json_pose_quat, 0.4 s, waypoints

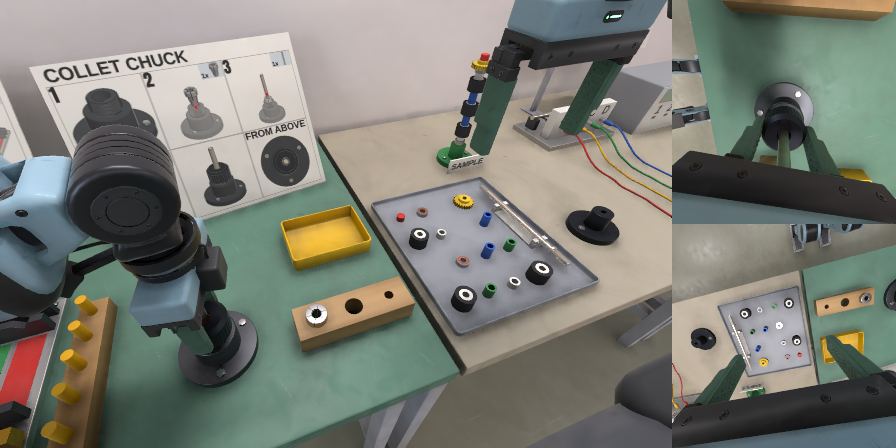R 436 -323 1070, 0 0 -100, 0 100 0, 110. L 456 56 876, 0 0 -100, 98 -17 0, 52. Base. Camera 216 -27 1234, 67 -24 -70, -34 -94 0
{"right": {"position": [0.436, -0.323, 1.070], "rotation": [0.000, 0.000, 1.000, 0.000], "gripper": 0.110}, "left": {"position": [0.456, 0.056, 0.876], "rotation": [0.000, -0.766, -0.643, 0.001], "gripper": 0.052}, "base": [0.000, 0.000, 0.000]}

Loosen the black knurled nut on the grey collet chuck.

{"left": {"rotation": [0.001, -0.380, -0.925, 0.001], "gripper": 0.043}}
